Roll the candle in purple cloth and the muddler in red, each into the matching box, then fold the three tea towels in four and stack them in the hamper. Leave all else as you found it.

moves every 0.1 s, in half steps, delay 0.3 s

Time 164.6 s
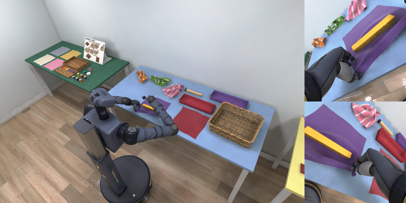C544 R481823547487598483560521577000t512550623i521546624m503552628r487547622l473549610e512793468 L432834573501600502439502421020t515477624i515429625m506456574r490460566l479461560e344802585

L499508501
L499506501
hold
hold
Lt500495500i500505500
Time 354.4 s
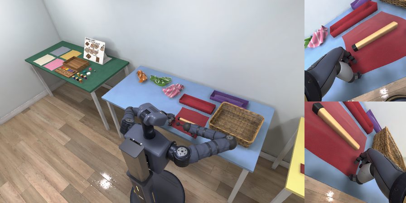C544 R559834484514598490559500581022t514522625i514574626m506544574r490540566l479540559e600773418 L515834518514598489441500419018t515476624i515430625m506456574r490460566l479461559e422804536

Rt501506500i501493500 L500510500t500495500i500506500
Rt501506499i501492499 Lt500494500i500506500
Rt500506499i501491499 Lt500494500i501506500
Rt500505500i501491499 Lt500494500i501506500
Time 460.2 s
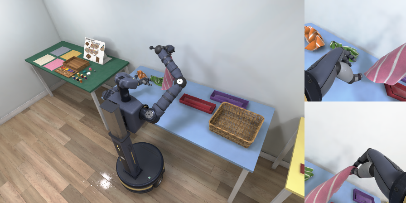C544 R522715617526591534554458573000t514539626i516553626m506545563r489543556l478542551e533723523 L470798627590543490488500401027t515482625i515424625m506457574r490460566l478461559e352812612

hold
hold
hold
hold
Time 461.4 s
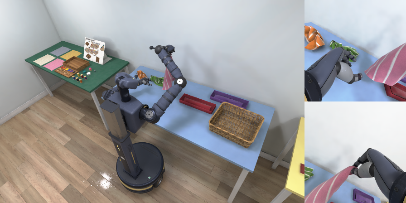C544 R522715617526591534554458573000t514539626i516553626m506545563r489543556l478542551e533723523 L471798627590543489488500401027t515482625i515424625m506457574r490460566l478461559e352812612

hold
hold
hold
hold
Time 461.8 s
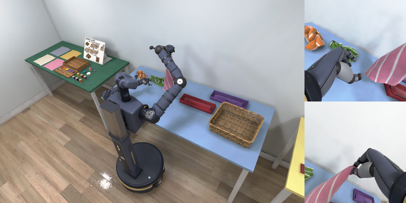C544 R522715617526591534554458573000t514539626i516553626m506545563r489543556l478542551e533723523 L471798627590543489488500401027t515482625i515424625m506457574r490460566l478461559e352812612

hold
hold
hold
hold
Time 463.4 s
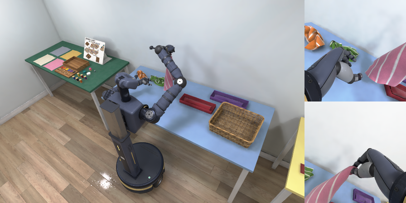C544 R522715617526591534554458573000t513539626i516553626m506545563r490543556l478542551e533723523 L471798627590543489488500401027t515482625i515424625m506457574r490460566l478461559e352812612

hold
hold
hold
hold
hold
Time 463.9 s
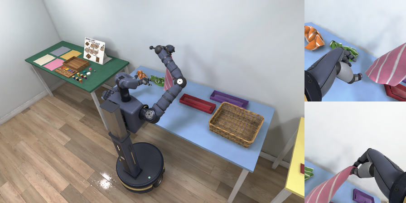C544 R522715617526591534554458573000t513539626i516553626m506545563r489543556l478542551e533723523 L471798627590543489488500401027t515482625i515424625m506457574r490460566l478461559e352812612

hold
hold
hold
hold
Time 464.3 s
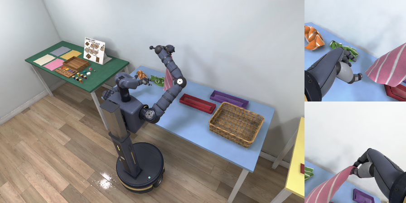C544 R522715617526591534554458573000t513539626i516553626m506545563r489543556l478542551e533723523 L471798627590543489488500401027t515482625i515424625m506457574r490460566l478461559e352812612

hold
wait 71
R499498499501498501500 L499500501
R497498497501494501500 L497498503501502499500
R496498496500490500500 L496498504
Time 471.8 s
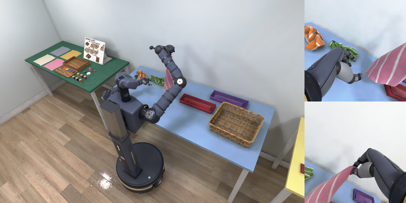C544 R522715617526591534554458573000t513539626i516553626m506545563r489543556l478542551e533723523 L471798627590543489488500401027t515482625i515424625m506457574r490460566l478461559e352812612

R494498494500488500500 L496498504499504499500
R491496495500486500500 L494500506499504499500
R491496492500486500500 L493500507500504497500
R491496492500484500500 L493498507500506497500
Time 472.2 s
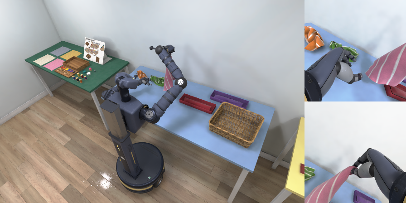C544 R522715616524590535550457576000t513539626i516553626m506545563r490543556l478542551e534724522 L470797628590542488487500401027t515482625i515424625m506457574r490460566l478461559e350812612

R490498493500480500500 L493498507500506497500
R490498493500478500500 L495498509499506496500
R489496492499476501500 L493498510499508496500
R488496489499476501500e512508487 L493498510499508496500
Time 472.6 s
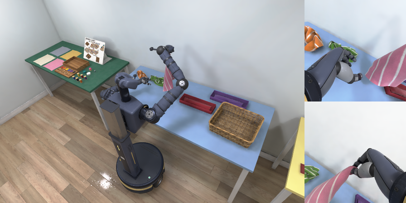C544 R520714615519590538541457581000t513539626i516553626m506545563r489543556l478542551e536725520 L469797629590540485483500401027t515482625i515424625m506457574r490460566l478461559e347809611

R487496490501474501500e514510486 L490498510500508497500
R487496490501474501500 L490498510500508497500
R488496489500472500500 L493498510499508496500
R487496490500470500500 L493498510499508496500
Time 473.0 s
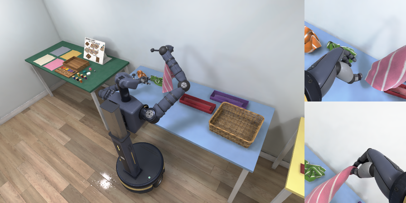C544 R517713613512591540526458587000t513539626i516553626m506545563r489543556l478542551e539728518 L467797631590538479478500402027t515482625i515424625m506457574r490460566l478461559e343806611

R486496489500470500500 L493498510499508496500
R486496489500470500500 L495498509499510496500
R486494489500468500500 L495498509499510496500
R484496490499466501500 L495498509500510494500
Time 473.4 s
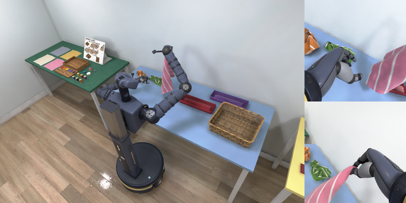C544 R514713611503591542507458590000t514539626i516553626m506545563r489543556l478542551e542731516 L466796633590535474472500404027t515482625i515424625m506457574r490460566l478461559e339801611

R484496490499466501500 L496498510500510494500
R484496490500468500500 L499498507499510496500
R484496490501468501500 L497498506497510494500
R484496490501466501500 L499498504497510494500
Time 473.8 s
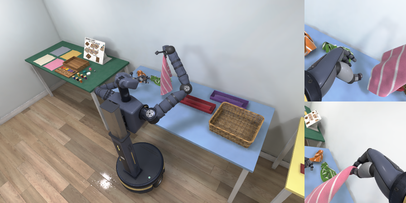C544 R510712609493591541485458590000t514539626i516553626m506545563r489543556l478542551e543734517 L465796635589531467465500406027t515482625i515424625m506457574r490460566l478461559e336796611

R486498492500466500500 L500498503499510496500e497472509
R484498493499466501500 L501498504500510497500
R484496493499466501500 L500498506500508497500
R486496492500466500500 L501500504497508497500
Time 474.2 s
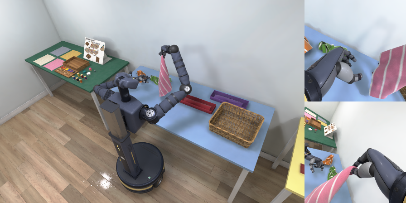C544 R506711607483590539464457583000t514539626i516553626m506545563r489543556l478542551e543737520 L464795635587527459458500409027t515482625i515424625m506457574r490460566l478461559e335791612

R484496490500468500500 L500500503497510497500e503492506
R484498490500468500500 L503498503499510496500
R486498492500468500500 L503498503500508497500
R486498495499468499500e479488522 L503500503499508499500
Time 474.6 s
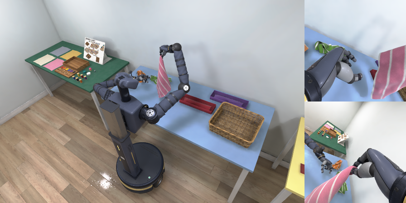C544 R502710605473590533444457571000t514539626i516553626m506545563r489543556l478542551e541739525 L464795636585525453452500412027t515482625i515424625m506457574r490460566l478461559e335788614

R486496495499470499500 L503498500497510497500
R486496495500470500500 L503498500497508497500
R486496495500472500500 L503500500499508499500
R487498493500472500500 L504500501500508497500
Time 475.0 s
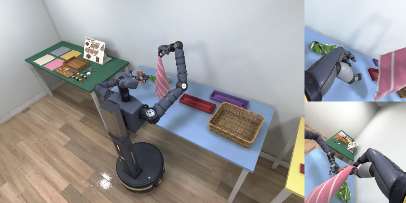C544 R499710603467591526429458556000t514538626i516553626m506545563r489543556l478542551e537738530 L465794637582523448446500416027t515482625i515424625m506457574r490460566l478461559e337790615

R487498493500474500500 L504498499499508496500
R489498495499476499500 L503498500497508497500
R490498496499476499500 L504500499499506499500
R490498496500478500500 L506500500499506499500
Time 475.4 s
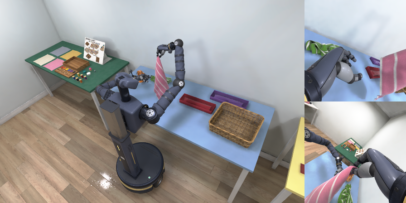C544 R496709602462591519418457539000t514538626i516553626m506545563r489543556l478542551e532736535 L466794637579521442441500419027t515482625i515424625m506457574r490460566l478461559e339795614

R490498496500480500500 L506500500499506499500
R491498497500482500500
R491498497500484500500 L503498500501504499500
R493498496500486500500 L503498500500504497500
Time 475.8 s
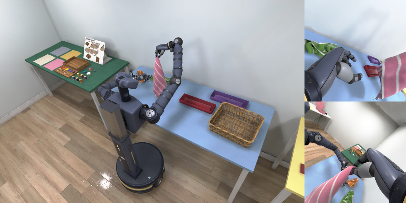C544 R494709601459591512413458525000t514538626i516553626m506545563r489543556l478542551e526733540 L466794636576519438437500422027t515482625i515424625m506457574r490460566l478461559e342798615

R494500497499488499500 L504500499499504499500
R496500499499490499500
R496498499500492500500 L501500499500502500500
hold
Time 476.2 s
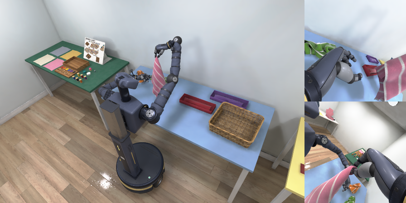C544 R492709600458591507411458515000t514538626i516553626m506545563r489543556l478542551e520729542 L467794636575517436435501424027t515482625i515424625m506457574r490460566l478461559e344800615

hold
R501500499
hold
hold
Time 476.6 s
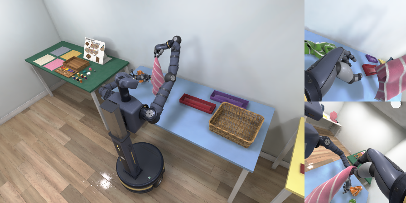C544 R491708600458591505410458511000t514538626i516553626m506545563r489543556l478542551e516727544 L467794636574517435434501425027t515482625i515424625m506457574r490460566l478461559e345801615

hold
hold
hold
hold
hold
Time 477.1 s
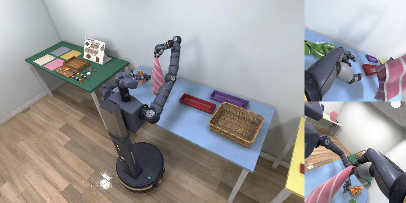C544 R491708600458591505410458511000t514538626i516553626m506545563r489543556l478542551e516727544 L467794636574517435434500425027t515482625i515424625m506457574r490460566l478461559e345801615

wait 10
L500508486
L497520472501500501500
L495528459
L496530455503498503500e476488491
L499532449
L500530445501498504500
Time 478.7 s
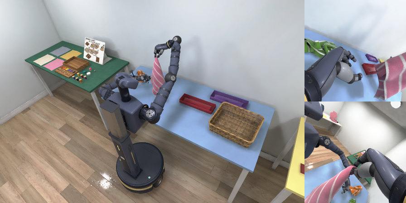C544 R491709600458591505410458511000t514538626i516553626m506545563r489543556l478542551e516727543 L467796633574518435434500425027t515482625i515424625m506457574r490460566l478461559e343801614

L504528441501496504500
L506524442503496503500
L505516452
L505510466501498501500
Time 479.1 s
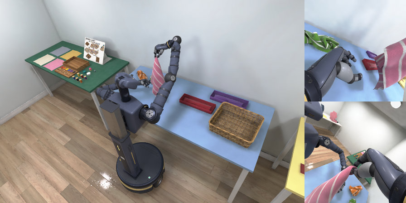C544 R491708600458591505410458511000t514538626i516553626m506545563r489543556l478542551e516727543 L467803623574520436435500424027t515482625i515424625m506457574r490460566l478461559e338799612

L505506474
L505504474501500501500
L505506472500500503500e504510499
L511508460500498503500e505550483
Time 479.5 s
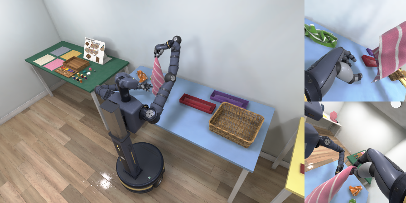C544 R491708600458591505410458511000t514538626i516553626m506545563r489543556l478542551e516727543 L468807612576522439437500422027t515482625i515424625m506457574r490460566l478461559e337793614

L516510449501496501500
L519510446501496501500
L519506449501496501500
L519504454501496501500
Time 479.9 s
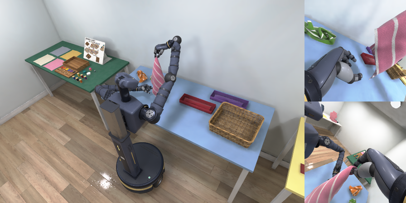C544 R491708600458591505410458511000t514538626i516553626m506545563r489543556l478542551e516727543 L469808606575524439437500422027t515482625i515424625m506457574r490460566l478461559e338795613

L516502460501496501500
L511500474
L505500489
L501500499
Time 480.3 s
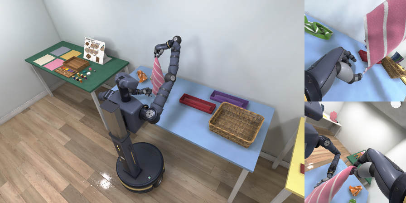C544 R491708600458591505410458511000t514538626i516553626m506545563r489543556l478542551e516727543 L473810595577525441439500420027t515482625i515424625m506457574r490460566l478461559e342813605

hold
L500500500
L508504494
L518508487
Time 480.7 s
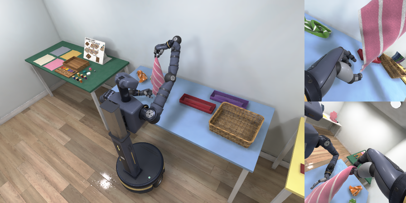C544 R491708600458591505410458511000t514538626i516553626m506545563r489543556l478542551e516727543 L475810592578526442440500420027t515482625i515424625m506457574r490460566l478461559e345818603

L528510480
L533514477
L535516475
L535514475
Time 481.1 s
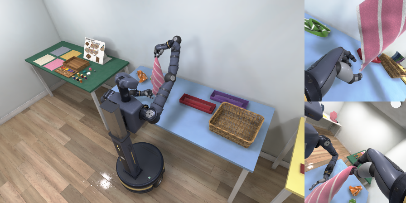C544 R491708600458591505410458511000t514538626i516553626m506545563r489543556l478542551e516727543 L477811590577526442440500420027t515482625i515424625m506457574r490460566l478461559e347820602

L531512477
L526512481
L517508488
hold
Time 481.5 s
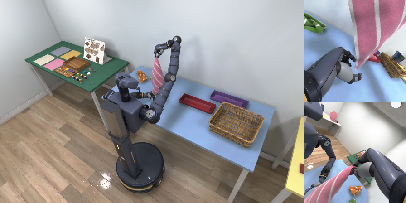C544 R491708600458591505410458511000t514538626i516553626m506545563r489543556l478542551e516727543 L485814584577525442440500420027t515482625i515424625m506457574r490460566l478461559e356829598

L504504496499500501500
hold
R501502504 L504500499
hold
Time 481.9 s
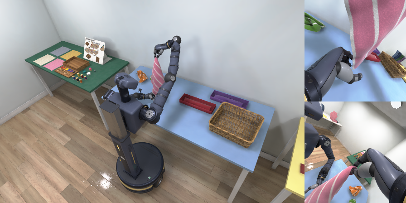C544 R491708599458591505410458511000t514538626i516553626m506545563r489543556l478542551e516727544 L487816583578526443440501420027t515482625i515424625m506457574r490460566l478461559e360832596

R502502507 L501502504500500500500
hold
hold
R500500508
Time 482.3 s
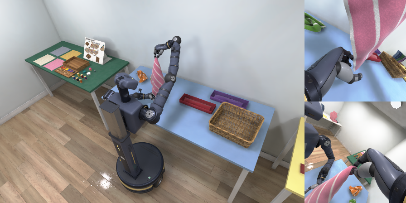C544 R491708599458591505410458511000t514538626i516553626m506545563r489543556l478542551e516727544 L487816583578527443441501419027t515482625i515424625m506457574r490460566l478461559e360832596

hold
L500502506t500494500i500505500
hold
L500504506500500500500t500494500i500505500
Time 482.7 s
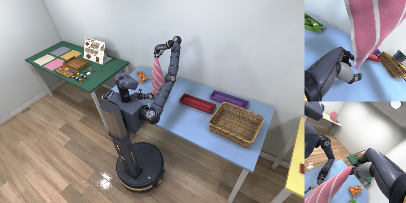C544 R491708599458591505410458511000t514538626i516553626m506545563r489543556l478542551e516727544 L487816583578527443441501419027t515482625i515424625m506457574r490460566l478461559e359832596

Lt500495500i500505500
L500502506t500496500i500505500
Lt500495500i500505500
Lt500495500i500505500
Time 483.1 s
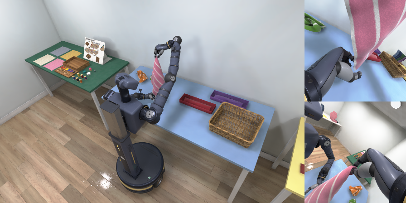C544 R492708599458591505410458511000t514538626i516553626m506545563r489543556l478542551e516727543 L487816583578527443441501420018t515476625i515429625m506457574r490460566l478461559e359832596

Lt500495500i500505500
Lt499495500i500505500
Lt499495500i500505500
Lt499495500i500505500
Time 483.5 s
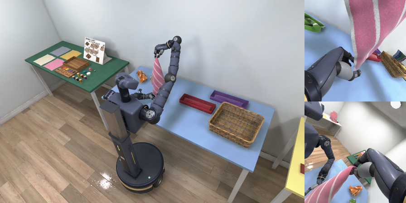C544 R492708599458591505410458511000t514538626i516553626m506545563r489543556l478542551e516727543 L487816583578527443441501420009t516470625i516436626m506457574r490460566l478461559e359832596

Lt500495500i500506500
Lt501495500i501506500
Lt500495500i501506500
Lt500498499
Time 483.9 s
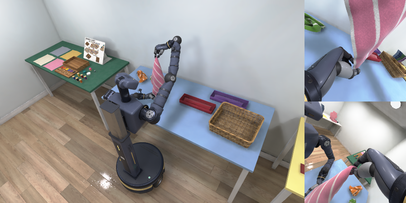C544 R492708599458591505410458511000t514538626i516553626m506545563r489543556l478542551e516727544 L487816583578527443441501420000t515464625i516442626m506457574r490460566l478461559e359832596

Lt500492498i501508498m500500499r500500499l501500499
Lt501487496i502513496m500500497r500500497l501500497
Lt501486495i502513495
Lt501486495m500500497r500500497l501500497
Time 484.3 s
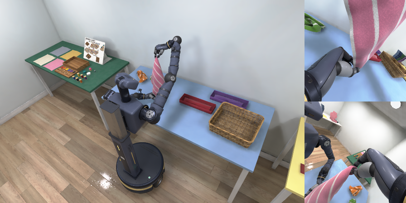C544 R492708599458591505410458511000t514538626i516553626m506545563r489543556l478542551e516727544 L487816583578527443441501420000t515461625i516446626m506457574r490460566l478461559e359832596

Li502514495m500500497r500500497l501499498
Lm500500497r500500497l501499498
Lm500500497r500500497l500500498
Lm500500497r500500497l500500498
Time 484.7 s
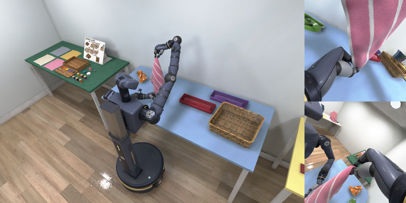C544 R492708599458591505410458511000t514538626i516553626m506545563r489543556l478542551e516727544 L487816583578527443441501420000t515460625i516446626m506457570r490460562l479461556e359832596

Lm500500497l500500498
Lm500500497r499499498l500499498
hold
Lm500499498l500499499
